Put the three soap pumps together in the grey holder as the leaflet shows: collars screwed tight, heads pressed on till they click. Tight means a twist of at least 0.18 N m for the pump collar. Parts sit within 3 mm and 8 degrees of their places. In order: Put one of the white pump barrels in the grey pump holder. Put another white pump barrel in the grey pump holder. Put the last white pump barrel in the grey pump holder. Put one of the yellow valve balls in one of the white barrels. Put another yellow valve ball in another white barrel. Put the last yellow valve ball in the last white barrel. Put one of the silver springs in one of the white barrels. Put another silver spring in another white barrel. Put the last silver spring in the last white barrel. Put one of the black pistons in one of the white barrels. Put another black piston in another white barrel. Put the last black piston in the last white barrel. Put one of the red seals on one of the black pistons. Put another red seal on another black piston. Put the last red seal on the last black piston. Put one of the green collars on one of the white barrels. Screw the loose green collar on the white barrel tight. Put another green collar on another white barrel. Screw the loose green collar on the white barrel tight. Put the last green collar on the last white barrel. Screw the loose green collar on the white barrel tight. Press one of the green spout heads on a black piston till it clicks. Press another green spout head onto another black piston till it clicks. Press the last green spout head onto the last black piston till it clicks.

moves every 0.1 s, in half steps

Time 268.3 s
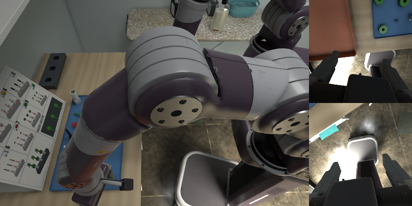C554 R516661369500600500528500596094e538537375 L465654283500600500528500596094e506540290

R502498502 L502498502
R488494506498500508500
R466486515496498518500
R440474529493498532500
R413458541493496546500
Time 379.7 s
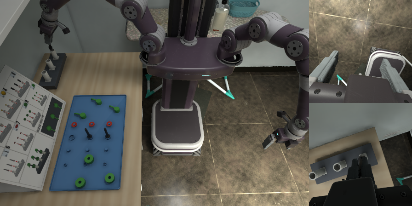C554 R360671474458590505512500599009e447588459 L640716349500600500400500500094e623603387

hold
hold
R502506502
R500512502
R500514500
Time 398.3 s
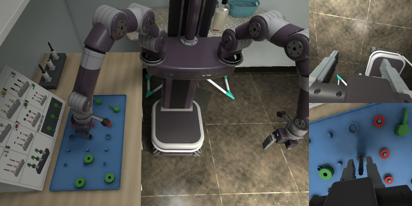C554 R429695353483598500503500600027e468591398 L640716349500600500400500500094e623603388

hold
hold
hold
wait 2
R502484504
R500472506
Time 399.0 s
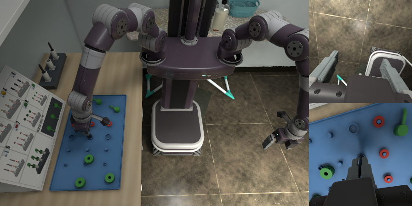C554 R428693353483598500503500600009e468590398 L640716349500600500400500500094e623603388

R494468516
R483470532500500502500
R465472559500500504500
R447472583500500506500
R434472599500500506500
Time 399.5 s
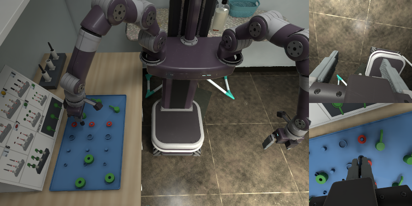C554 R419686368480598500503501600009e467584407 L640716349500600500400500500094e623603388

R430474609502502508500
R426474611502502510500
R426474613502502510500
R428476613502502510500
R428476613502502510500
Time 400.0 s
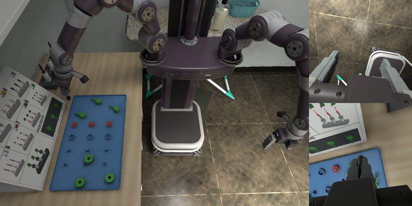C554 R399679398472596500504501600009e463578424 L640716349500600500400500500094e623603388

R426476613502502512500
R426476611504502512500
R426476611504502510500
R426478613502502510500
R426480613502502510500
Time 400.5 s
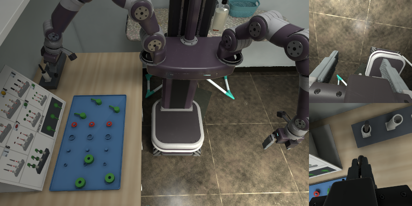C554 R379673428464593501505501600009e457577437 L640716349500600500400500500094e623603388

R428484613502502510500
R432488607502502508500
R436492597502502508500
R451498575
R469500550
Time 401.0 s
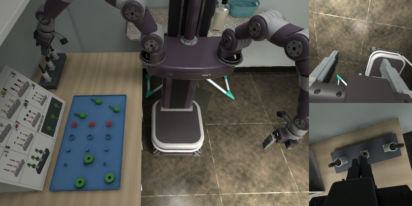C554 R362671452459591502506501600009e448583449 L640716349500600500400500500094e623603388

R486500526
R496500510500500504500
hold
hold
R502506502
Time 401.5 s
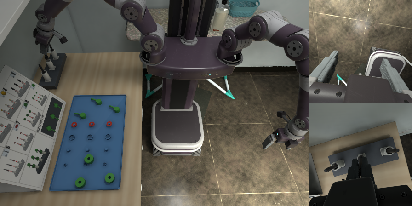C554 R361671454458591502506500600009e447584450 L640716349500600500400500500094e623603388

R500514500
R500514500
R502510502
R506506502
R508504502
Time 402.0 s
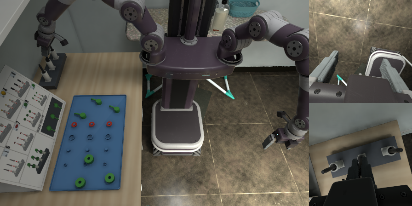C554 R361675454458591502506500600009e446585450 L640716349500600500400500500094e623603388

R508502502500500498500
R506500502500500496500
R500502502500500490500
R496504502498500484500
R494508502498500478500
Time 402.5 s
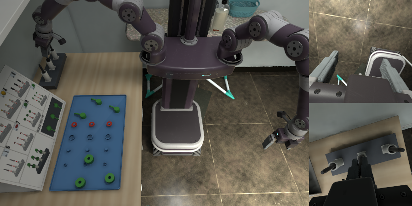C554 R361675454467594502506500600009e443587450 L640716349500600500400500500094e623603388

R492508504498500476500
R492510504498500478500
R494514502498500482500
R500522502500500490500
R504526502
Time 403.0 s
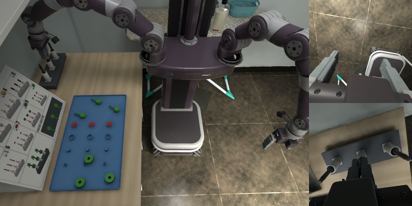C554 R359679454483598501506500600009e434596451 L640716349500600500400500500094e623603388

R504516502
hold
hold
R502500502498500500521
hold
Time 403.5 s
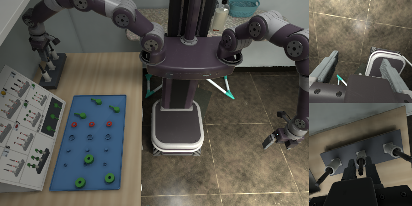C554 R359681454483598501506500600024e434597451 L640716349500600500400500500094e623603388

R502498502500500500500
hold
hold
hold
R526506496
R552512487500500500504
